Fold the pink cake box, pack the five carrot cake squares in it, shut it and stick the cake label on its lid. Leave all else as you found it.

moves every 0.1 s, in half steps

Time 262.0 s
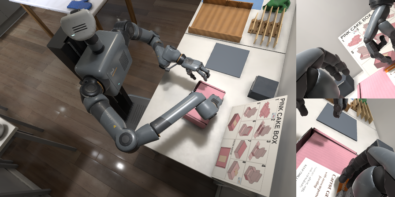C562 R550716333493600501567505574015t516532624i525563625m506562624r487540566e454664280 L544704374547583471429555543062t517492624i527415625m506414625r487460566e474717474

R495500497464476514500 L550478588499494497500i500499500
R498510499479484508500 L550476588499494497500
R500524500 L547478586501494498500
R501532498 L545480578501494498500
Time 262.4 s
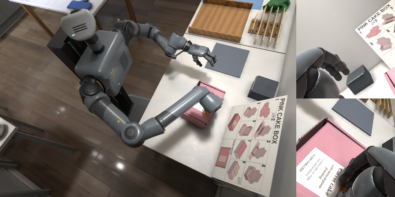C562 R549719333488598486559518578016t517531624i525563625m506563624r487541566e460662285 L555699393549583473428556540063t517493624i527414625m506414625r487460566e471709487

R499530497 L540482563498494499500
R500520500 L524490538
L509498512
Ri500503501m500501501
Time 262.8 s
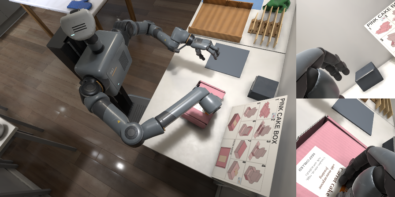C562 R550721333489599487560517578013t517531624i525560624m506561624r487541566e460663285 L560697400550582473427557538063t517493624i527414625m506414625r487460566e469706491

Rm500502501
Ri500505502
Rm500503502
R496512495i500506502
R498496496
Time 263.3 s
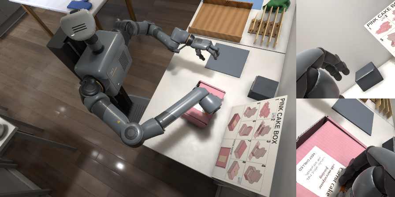C562 R550720333489599487560517578014t517531624i525561624m506562624r487541566e460663285 L559697400550582473427557538063t517493624i527414625m506414625r487460566e469706491

R493480500i501506501
R470478519
R448488537i500499499m500499499
R458516528i500497499
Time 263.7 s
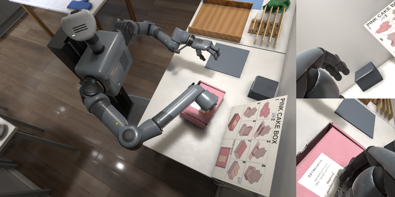C562 R544717337488598487560518578018t517531624i525566625m506564625r487541566e456661282 L560698400550582473427557538063t517493624i527414625m506414625r487460566e469706491

R483534509
R498528499i500498500
R501510498
R499494497e502490501
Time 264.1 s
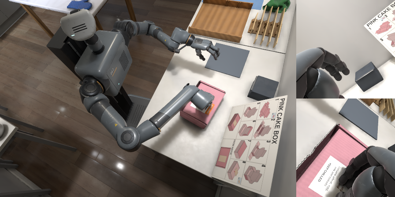C562 R542721338489599487560517578014t517531624i525561624m506562624r487541566e456663281 L560697400550582473427557538063t517493624i527414625m506414625r487460566e469706491

R495478501i500502501e501478498
R472478520e490482489 L500500500e502498504
R447494538
R459516529
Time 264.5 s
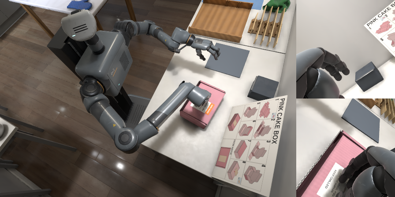C562 R536718342489598487560518578016t517531624i525563625m506563624r487541566e453660279 L560697400550582473427557538063t517493624i527414625m506414625r487460566e469706491

R483538509
R500530500
Ri500501500
hold
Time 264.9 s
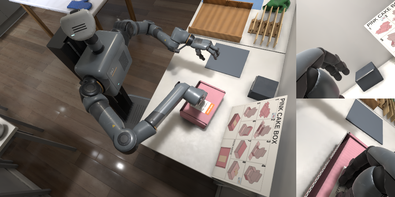C562 R534721344489599487560517578013t517531624i525560624m506561624r487541566e453662279 L559697400550582473427557538063t517493624i527414625m506414625r487460566e469706491

Ri500504501m500502501
hold
Ri500505502m500503502
R499508495t500497500i501508502m500506502
R499472495t500491500i501515502m500513502
R495436492499502502500t500486500i502523501m500520501
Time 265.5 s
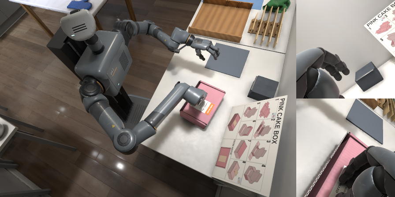C562 R534719344488598487560517578023t517528624i525567625m506567625r487541566e453661278 L560697400550582473427557538063t517493624i527414625m506414625r487460566e469706491

R478424475503510495500t500483500i502519499m500519499
R452440455509518489500t500484500i501512499m500514499
R437462437514522485500m500506500e393472441
R432476430515524483500i500501500m500502500
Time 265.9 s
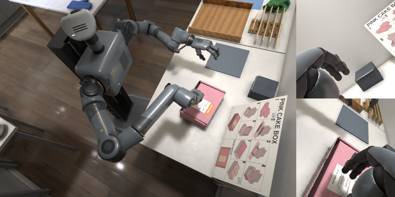C562 R526706335495600493569508572061t516509624i527586625m506586625r487541566e437655269 L560697400550582473427557538063t517493624i527414625m506414625r487460566e469706491

R432482427514526485500
R432482430514526485500
R432480430514526485500
R432480430514524485500
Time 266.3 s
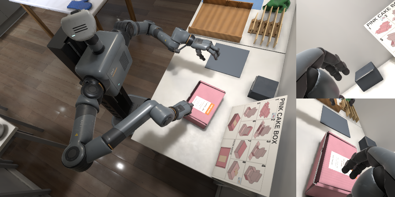C562 R511702320508600504582491556063t516507624i527586625m506587625r487541566e407647264 L560697400550582473427557538063t517493624i527414625m506414625r487460566e469706491

R438484436513522487500
R450486447512520488500
R472492469506512494500
R491498488503504499500
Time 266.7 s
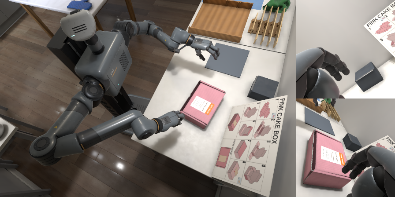C562 R500698309518598509588480543063t516507624i527586625m506587625r487541566e386636270 L559697400550582473427557538063t517493624i527414625m506414625r487460566e469706491

hold
R503502499
hold
hold
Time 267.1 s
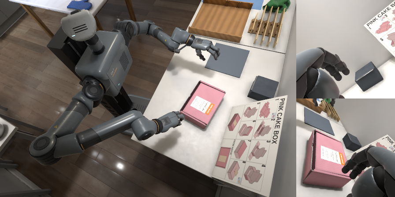C562 R501699309518598510588480543063t516507624i527586625m506587625r487541566e386636270 L560697400550582473427557538063t517493624i527414625m506414625r487460566e469706491

hold
hold
hold
hold
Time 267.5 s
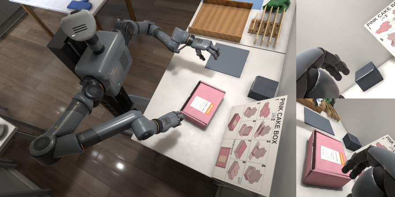C562 R501699309518598510588480544063t516507624i527586625m506587625r487541566e386636270 L560697400550582473427557538063t517493624i527414625m506414625r487460566e469706491

hold
hold
hold
hold
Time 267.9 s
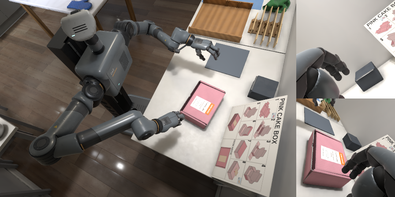C562 R501699309518598510588480544063t516507624i527586625m506587625r487541566e386636270 L560697400550582473427557538063t517493624i527414625m506414625r487460566e469706491

done
